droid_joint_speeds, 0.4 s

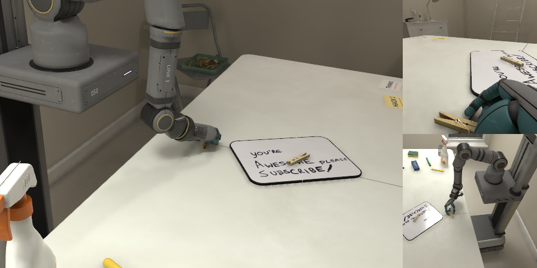R joints 1 67 -3 117 -58 -60 58, 398 147 11, -16 70 -69, 97 23 0, 18, tips 14 18 104, 13 60 105, 5 37 62. Torso joints 590. Camera 714 -843 551, -28 85 -45, 94 35 6

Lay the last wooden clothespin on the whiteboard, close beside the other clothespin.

[0.00, 0.00, 0.01, 0.00, 0.01, 0.00, -0.01, 0.85, 0.001, 0.011, -0.001, 0.000, -0.013, 0.000, 0.000, 0.000, 0.000, 0.000]
